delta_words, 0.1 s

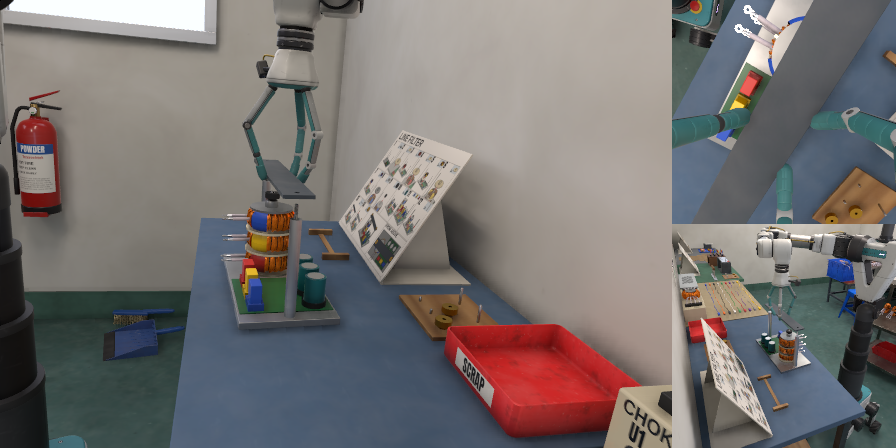R -70 160 863, 0 100 0, 96 0 28, 56, tips 0 -39 199, 28 16 199, -27 17 199. Base. Camera 373, 2 27 96, 100 -9 0

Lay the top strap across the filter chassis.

R down 2 away 1 close 15t500514498i497490498m503490499 B500500500
